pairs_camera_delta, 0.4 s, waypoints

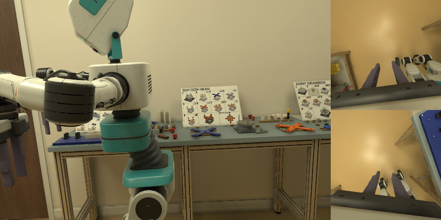R -523 95 1109, 5 98 18, 59 -18 79, 44. L -411 183 651, 6 98 18, 1 -18 98, 45. Base. Camera 434, -5 -98 -18

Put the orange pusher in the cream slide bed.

R: position x=+1 y=+0 z=+0 rotation rx=+0.0 ry=+0.0 rz=+0.1 | L: position x=+1 y=+0 z=+0 rotation rx=+0.0 ry=+0.0 rz=+0.1 | base forward=-71 left=+0 turn_left=+0.0
